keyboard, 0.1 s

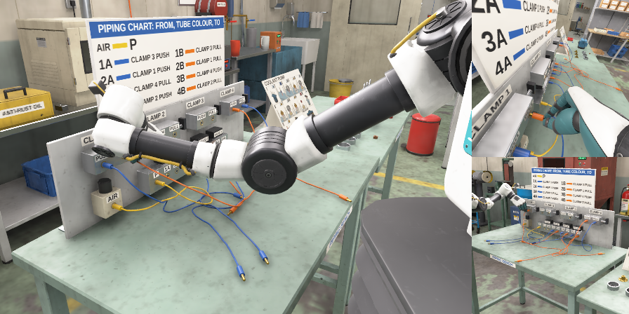R -244 347 834, -38 88 27, 59 1 81, 0, tips 15 39 126, 16 52 126, 7 44 74, -10 40 66, -21 39 60. Base. Camera 528, 0 38 92, 100 -1 0

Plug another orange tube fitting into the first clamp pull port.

> a1 thumb 0 3 -1 index 1 -4 -1
